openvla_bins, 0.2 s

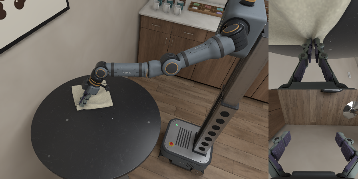R 345 -661 1321, -5 68 73, -38 66 -65, 106. L -275 69 1020, -53 71 46, 37 68 -63, 6. Camera 1908, 5 -68 -73

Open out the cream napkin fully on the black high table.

128 128 128 128 128 128 255 127 127 129 128 128 128 16
